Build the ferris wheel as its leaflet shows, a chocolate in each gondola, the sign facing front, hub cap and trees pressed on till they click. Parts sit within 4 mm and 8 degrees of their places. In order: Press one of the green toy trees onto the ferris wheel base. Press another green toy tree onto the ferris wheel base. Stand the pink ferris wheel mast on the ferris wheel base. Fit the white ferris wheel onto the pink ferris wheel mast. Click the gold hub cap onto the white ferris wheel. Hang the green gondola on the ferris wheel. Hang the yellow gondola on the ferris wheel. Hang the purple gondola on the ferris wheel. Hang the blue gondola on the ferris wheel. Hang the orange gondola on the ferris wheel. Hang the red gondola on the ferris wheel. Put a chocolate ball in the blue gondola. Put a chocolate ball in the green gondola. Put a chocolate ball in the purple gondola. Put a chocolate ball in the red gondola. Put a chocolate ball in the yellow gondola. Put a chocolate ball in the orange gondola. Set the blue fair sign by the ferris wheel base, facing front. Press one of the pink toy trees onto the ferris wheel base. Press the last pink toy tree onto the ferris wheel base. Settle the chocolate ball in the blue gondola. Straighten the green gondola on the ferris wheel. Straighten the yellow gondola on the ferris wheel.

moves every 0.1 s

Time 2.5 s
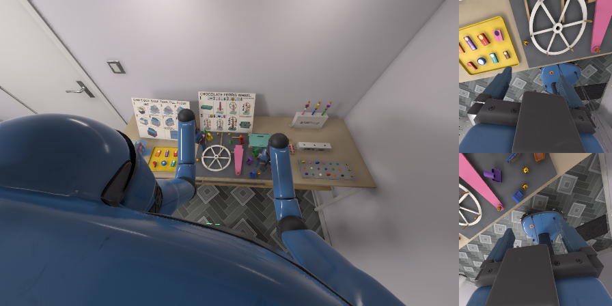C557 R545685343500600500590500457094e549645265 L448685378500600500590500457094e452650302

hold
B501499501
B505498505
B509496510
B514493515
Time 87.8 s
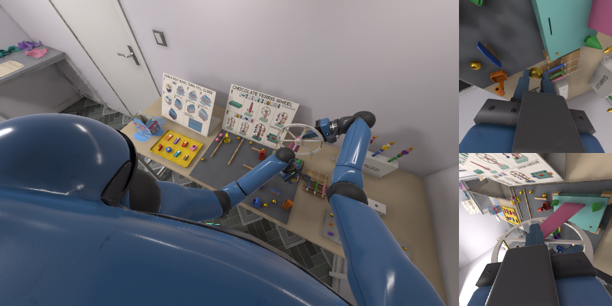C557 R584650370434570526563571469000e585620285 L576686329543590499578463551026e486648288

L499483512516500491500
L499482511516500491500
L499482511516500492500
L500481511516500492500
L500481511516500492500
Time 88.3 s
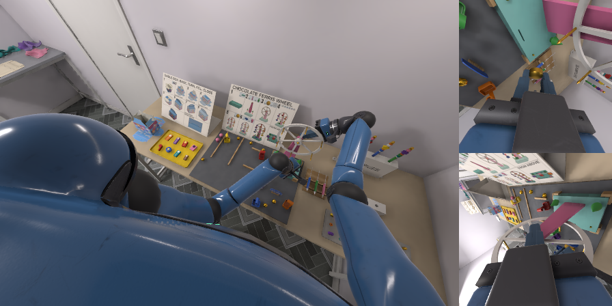C557 R584650370434570526563571469000e585620285 L576675336557578525570438535026e478652282

L499481511516500492500
L498481511516500491500
L498481511516500491500
L499481510517500492500
L500480509517500492500
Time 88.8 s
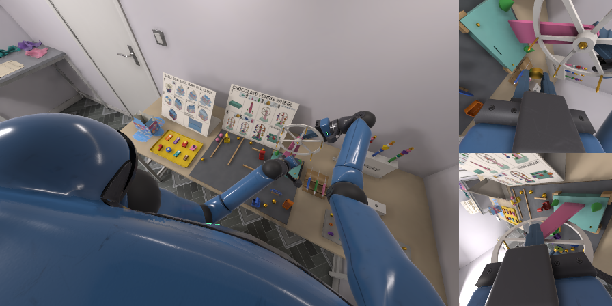C557 R584650370434570526563571469000e585620285 L576665342568557546559420512026e470655277

L499480509516500491500
L498481510516500491500
L498481511516499492500
L499480513516499492500
L501480515515500492500
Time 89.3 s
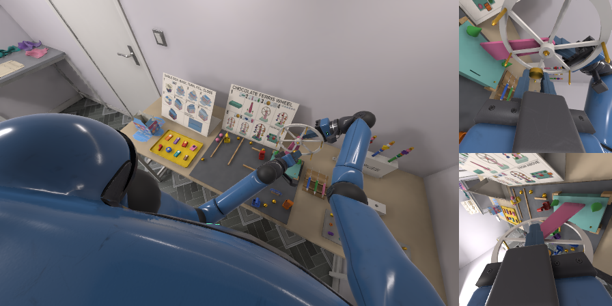C557 R584650370434570526563571469000e585620285 L575654348575529560545412486026e465656273

L505487519511500494500
L509494521505500497500
L507498514502500499500
L502499504
hold
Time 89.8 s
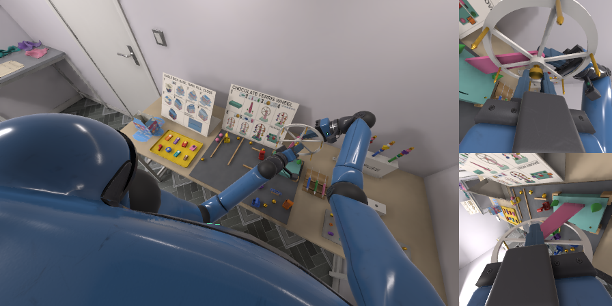C558 R583650370434570526563571469000e585620285 L578651355576521562541411479026e467655276

hold
hold
L500500500
L500500501
L501499502
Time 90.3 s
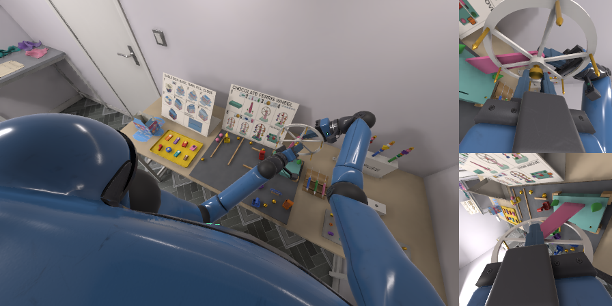C557 R584650370434570526563571469000e585620285 L578651355576521562541411479026e467655276

L501499504
L501500504
L501500503
hold
hold
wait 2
